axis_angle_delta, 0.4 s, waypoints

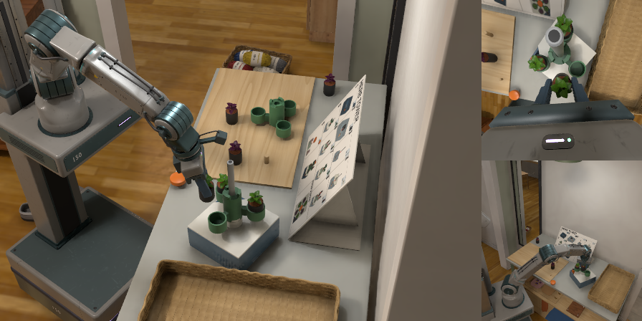R 657 -45 221, 19 18 -96, 67 -74 0, 38. Camera 1448 -886 1399, -45 56 -69, 80 60 -3

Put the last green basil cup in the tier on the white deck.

position: 4.5 -1.7 -1.8; rotation: -0.01 -0.02 -1.00 2.7; gripper: 3.0
